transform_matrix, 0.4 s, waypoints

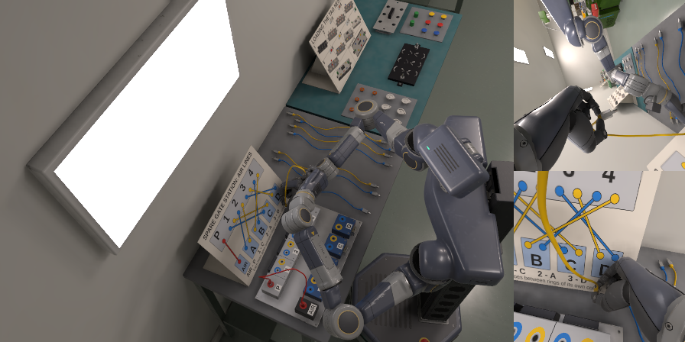R 546 -120 43, 20 45 -87, 89 -45 -3, 0, tips 15 35 124, 16 57 125, 7 44 71, -10 40 63, -21 39 57. L 456 -61 363, 45 -79 -42, 85 52 -8, 0, tips 17 -35 107, 19 -55 108, 7 -45 63, -10 -43 56, -22 -42 51. Base. Camera 369 759 1633, 16 -53 -83, -98 -14 -11
right matrix: 0.408 0.891 0.200 0.546 0.768 -0.453 0.453 -0.120 0.494 -0.031 -0.869 0.043; gripper: 0.000; thumb: 0.015 0.035 0.124; index: 0.016 0.057 0.125; middle: 0.007 0.044 0.071; ring: -0.010 0.040 0.063; little: -0.021 0.039 0.057
left matrix: -0.279 0.851 0.446 0.456 0.321 0.520 -0.792 -0.061 -0.905 -0.078 -0.418 0.363; gripper: 0.000; thumb: 0.017 -0.035 0.107; index: 0.019 -0.055 0.108; middle: 0.007 -0.045 0.063; ring: -0.010 -0.043 0.056; little: -0.022 -0.042 0.051
base: 0.000 0.000 0.000

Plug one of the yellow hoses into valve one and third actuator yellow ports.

right matrix: 0.408 0.891 0.199 0.546 0.768 -0.453 0.453 -0.121 0.494 -0.032 -0.869 0.045; thumb: 0.016 0.040 0.123; index: 0.017 0.052 0.124; middle: 0.007 0.044 0.068; ring: -0.010 0.040 0.060; little: -0.021 0.040 0.054
left matrix: -0.279 0.851 0.446 0.456 0.321 0.520 -0.792 -0.061 -0.905 -0.077 -0.418 0.364; gripper: 0.001; thumb: 0.018 -0.043 0.103; index: 0.020 -0.048 0.104; ring: -0.011 -0.043 0.056; little: -0.021 -0.041 0.051
